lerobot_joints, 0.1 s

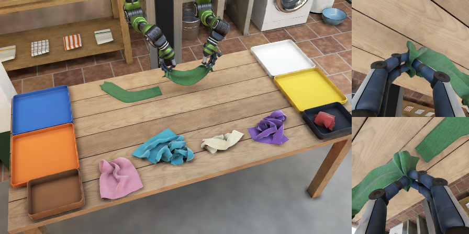R joints -17 3 106 29 -80 135, 488 -44 176, 0 0 -100, -43 -90 0, 0, tips 0 -10 145, 12 4 146, -12 5 147. L joints 6 -1 110 35 -89 122, 487 197 177, 0 0 -100, 53 -85 0, 0, tips 0 8 146, 12 -8 147, -12 -7 147. Torso joints 756. Base. Camera 1953 -185 1393, -66 9 -74, 13 99 0
{"right_j1.pos": -16.6, "right_j2.pos": 2.8, "right_j3.pos": 105.8, "right_j4.pos": 28.9, "right_j5.pos": -80.5, "right_j6.pos": 134.8, "right_grip.pos": 0, "right_thumb_x.pos": 0.0, "right_thumb_y.pos": -10.2, "right_thumb_z.pos": 145.4, "right_index_x.pos": 11.5, "right_index_y.pos": 4.3, "right_index_z.pos": 146.4, "right_middle_x.pos": -11.5, "right_middle_y.pos": 4.6, "right_middle_z.pos": 146.9, "left_j1.pos": 5.7, "left_j2.pos": -0.5, "left_j3.pos": 109.9, "left_j4.pos": 35.3, "left_j5.pos": -89.1, "left_j6.pos": 122.2, "left_grip.pos": 0, "left_thumb_x.pos": 0.0, "left_thumb_y.pos": 8.1, "left_thumb_z.pos": 145.9, "left_index_x.pos": 11.5, "left_index_y.pos": -8.2, "left_index_z.pos": 146.9, "left_middle_x.pos": -11.5, "left_middle_y.pos": -7.0, "left_middle_z.pos": 146.7, "t1.pos": 756.4, "forward.pos": 0.0, "left.pos": 0.0, "turn_left.pos": 0.0}

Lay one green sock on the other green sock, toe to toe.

{"right_j1.pos": -16.6, "right_j2.pos": 2.9, "right_j3.pos": 105.7, "right_j4.pos": 28.9, "right_j5.pos": -80.5, "right_j6.pos": 134.8, "right_grip.pos": 0, "right_thumb_x.pos": 0.0, "right_thumb_y.pos": -2.5, "right_thumb_z.pos": 142.3, "right_index_x.pos": 11.5, "right_index_y.pos": -0.9, "right_index_z.pos": 144.2, "right_middle_x.pos": -11.5, "right_middle_y.pos": -2.6, "right_middle_z.pos": 143.9, "left_j1.pos": 5.7, "left_j2.pos": -0.4, "left_j3.pos": 109.8, "left_j4.pos": 35.3, "left_j5.pos": -89.1, "left_j6.pos": 122.2, "left_grip.pos": 0, "left_thumb_x.pos": 0.0, "left_thumb_y.pos": -0.9, "left_thumb_z.pos": 142.1, "left_index_x.pos": 11.5, "left_index_y.pos": -1.2, "left_index_z.pos": 144.0, "left_middle_x.pos": -11.5, "left_middle_y.pos": -0.7, "left_middle_z.pos": 143.9, "t1.pos": 756.4, "forward.pos": -12.6, "left.pos": -61.4, "turn_left.pos": 2.2}
